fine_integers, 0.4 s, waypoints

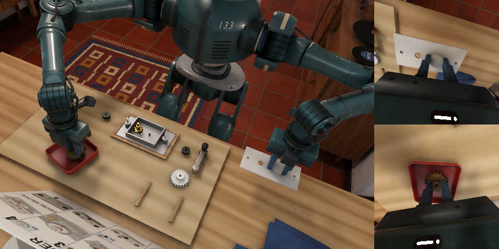R 557 -203 43, 0 0 -100, 0 100 0, 21. L 394 344 111, 0 0 -100, -1 100 0, 30. Base. Camera 875 207 737, -62 -17 -77, -39 91 11
55658,-20302,4266,-8,-31410,35,2065,39406,34359,11129,-113,31383,1,3033,0,0,0

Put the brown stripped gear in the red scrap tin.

55601,-20365,3820,2,-31407,78,9,39404,34361,11156,-126,31385,-14,0,-39,4,-1
